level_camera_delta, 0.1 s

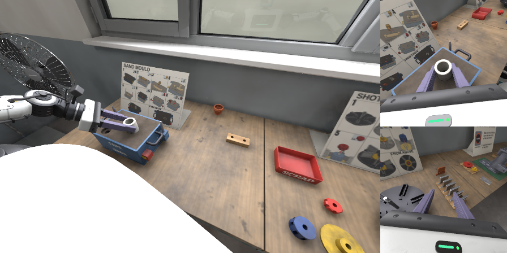R 798 350 -150, 70 59 40, 50 0 -87, 60. L -252 378 391, 70 64 32, 42 0 -91, 48. Base. Head 35 45. Camera 518, 0 71 71, 100 0 0

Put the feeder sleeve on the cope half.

R500500500 L500501500500500500516 B500500500
